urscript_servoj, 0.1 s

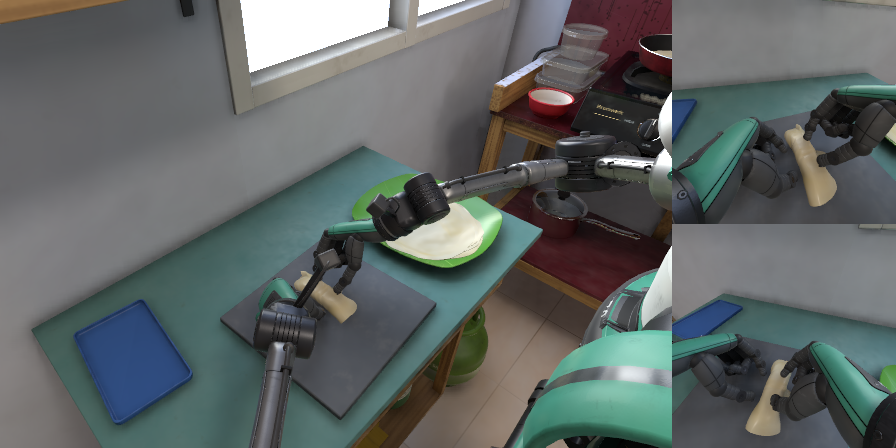R joints 65 37 -74 111 37 -57 88, 503 40 51, -4 54 -84, 100 0 -5, 17, tips 15 25 125, 15 69 126, 6 43 74, -10 40 66, -21 39 59. L joints 50 59 -62 115 51 -38 70, 502 90 30, -3 -61 -79, -100 1 3, 18, tips 15 -24 124, 15 -70 126, 6 -44 74, -10 -40 66, -21 -39 60. Torso joints 229. Base. Camera 150 411 611, 51 -57 -65, -74 -67 0
servoj([1.1366, 0.6533, -1.2855, 1.9459, 0.6514, -0.9889, 1.5424]) # right
rq_move(211) # right
set_thumb([0.015, 0.025, 0.125]) # right
set_index([0.015, 0.069, 0.126]) # right
set_middle([0.006, 0.043, 0.074]) # right
set_ring([-0.010, 0.040, 0.066]) # right
set_little([-0.021, 0.039, 0.059]) # right
servoj([0.8793, 1.0356, -1.0746, 2.0146, 0.8914, -0.6698, 1.2252]) # left
rq_move(208) # left
set_thumb([0.015, -0.024, 0.124]) # left
set_index([0.015, -0.070, 0.126]) # left
set_middle([0.006, -0.044, 0.074]) # left
set_ring([-0.010, -0.040, 0.066]) # left
set_little([-0.021, -0.039, 0.060]) # left
set_torso([0.229])
set_base([0.000, 0.000, 0.0000])

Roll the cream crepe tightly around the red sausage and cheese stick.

servoj([1.1281, 0.6551, -1.2878, 1.9502, 0.6315, -0.9837, 1.5486]) # right
rq_move(212) # right
set_thumb([0.014, 0.025, 0.125]) # right
set_middle([0.006, 0.044, 0.075]) # right
set_ring([-0.010, 0.040, 0.067]) # right
servoj([0.8701, 1.0290, -1.0694, 2.0219, 0.8581, -0.6770, 1.2546]) # left
rq_move(209) # left
set_index([0.015, -0.069, 0.125]) # left
set_middle([0.006, -0.044, 0.075]) # left
set_ring([-0.010, -0.040, 0.065]) # left
